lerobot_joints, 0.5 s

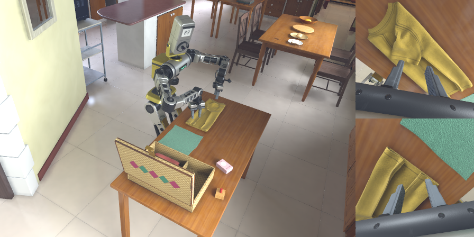R joints 79 51 -91 130 -106 86 121, 335 -159 93, 8 0 -100, -65 -76 -5, 44. L joints 81 36 -79 114 -92 98 110, 374 111 150, -5 0 -100, 55 -84 -3, 44. Torso joints 386. Base. Camera 934 -1698 1287, -35 72 -60, 87 49 8
{"right_j1.pos": 78.6, "right_j2.pos": 50.6, "right_j3.pos": -91.0, "right_j4.pos": 130.4, "right_j5.pos": -106.4, "right_j6.pos": 86.5, "right_j7.pos": 121.1, "right_grip.pos": 40, "left_j1.pos": 80.5, "left_j2.pos": 36.5, "left_j3.pos": -79.3, "left_j4.pos": 114.1, "left_j5.pos": -92.3, "left_j6.pos": 98.5, "left_j7.pos": 110.3, "left_grip.pos": 40, "t1.pos": 385.6, "forward.pos": 0.0, "left.pos": 0.0, "turn_left.pos": 0.0}

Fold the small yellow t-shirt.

{"right_j1.pos": 79.8, "right_j2.pos": 51.7, "right_j3.pos": -92.4, "right_j4.pos": 135.8, "right_j5.pos": -110.9, "right_j6.pos": 86.5, "right_j7.pos": 105.9, "right_grip.pos": 40, "left_j1.pos": 84.7, "left_j2.pos": 31.4, "left_j3.pos": -77.5, "left_j4.pos": 104.4, "left_j5.pos": -90.5, "left_j6.pos": 100.9, "left_j7.pos": 89.7, "left_grip.pos": 40, "t1.pos": 385.6, "forward.pos": -0.1, "left.pos": 0.0, "turn_left.pos": 0.0}
